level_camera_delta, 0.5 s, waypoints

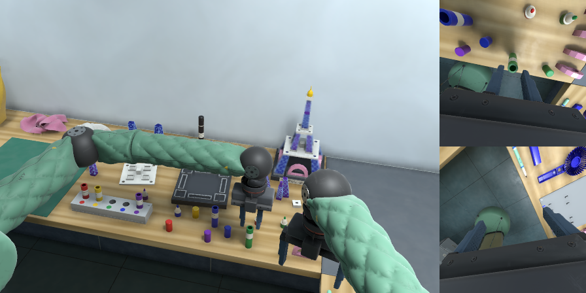R 209 718 623, 0 100 0, 88 0 -48, 110. L 113 870 920, 0 100 0, 97 0 -22, 34. Base. Camera 1767, 2 55 83, 100 -3 0

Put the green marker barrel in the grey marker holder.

R500500501 L501538503500500500501 B500500500
